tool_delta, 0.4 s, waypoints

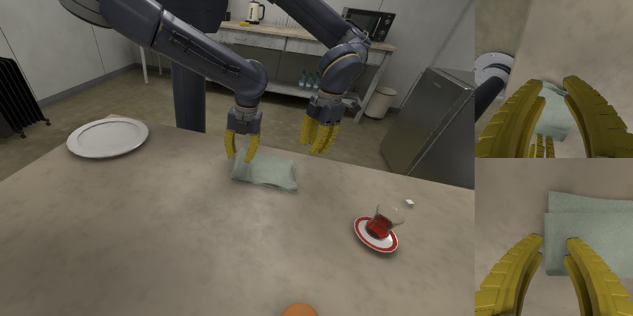R 47 417 544, 0 100 0, 97 0 -23, 33. L 267 367 547, 0 100 -4, 29 -4 -96, 29. Camera 453, 6 62 79, 100 -9 0

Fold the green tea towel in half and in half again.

R500500500500500500499 L480471520499498553491
